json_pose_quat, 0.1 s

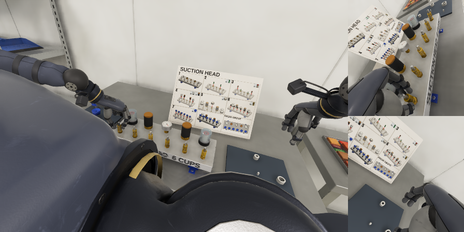R 489 -443 207, 0 0 -100, 100 -2 0, 52, tips 15 13 124, 24 80 126, 6 80 126, -10 40 66, -21 39 60. L 444 146 88, 1 -2 -100, -63 78 -3, 17, tips 15 -30 124, 24 -62 126, 6 -63 125, -10 -42 56, -22 -42 51. Base. Camera 20 -189 489, 81 21 -55, 30 -95 8
{"right": {"position": [0.489, -0.443, 0.207], "rotation": [0.000, -0.715, -0.699, -0.001], "gripper": 0.052, "thumb": [0.015, 0.013, 0.124], "index": [0.024, 0.080, 0.126], "middle": [0.006, 0.080, 0.126], "ring": [-0.010, 0.040, 0.066], "little": [-0.021, 0.039, 0.060]}, "left": {"position": [0.444, 0.146, 0.088], "rotation": [0.002, -0.334, 0.943, -0.013], "gripper": 0.017, "thumb": [0.015, -0.030, 0.124], "index": [0.024, -0.062, 0.126], "middle": [0.006, -0.063, 0.125], "ring": [-0.010, -0.042, 0.056], "little": [-0.022, -0.042, 0.051]}, "base": [0.000, 0.000, 0.000]}

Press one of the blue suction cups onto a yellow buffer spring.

{"right": {"position": [0.490, -0.442, 0.207], "index": [0.024, 0.079, 0.126], "middle": [0.006, 0.079, 0.126], "little": [-0.022, 0.039, 0.059]}, "left": {"position": [0.444, 0.145, 0.088], "gripper": 0.024, "thumb": [0.015, -0.028, 0.124], "index": [0.024, -0.067, 0.125], "middle": [0.006, -0.066, 0.125], "ring": [-0.010, -0.041, 0.062], "little": [-0.021, -0.039, 0.056]}}
